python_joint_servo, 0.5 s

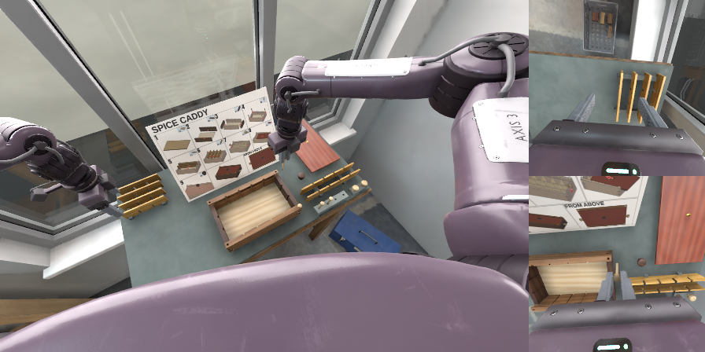R joints 98 30 -111 90 -72 7 -51, 512 -138 178, 0 0 -100, 36 -93 0, 13. L joints 102 71 -120 97 -71 1 46, 443 409 149, 0 0 -100, 94 34 0, 78. Torso joints 835. Base. Camera 125 -8 711, 52 -8 -85, -15 -99 0
right.servo_j([1.710, 0.517, -1.943, 1.575, -1.264, 0.119, -0.885])
right.gripper.move(0.013)
left.servo_j([1.773, 1.231, -2.094, 1.695, -1.235, 0.022, 0.802])
left.gripper.move(0.078)
torso.move(0.835)
base.move(0.000, 0.000, 0.000)

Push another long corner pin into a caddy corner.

right.servo_j([1.745, 0.432, -2.001, 1.545, -1.215, 0.166, -0.829])
right.gripper.move(0.000)
left.servo_j([1.774, 1.231, -2.094, 1.696, -1.236, 0.022, 0.803])
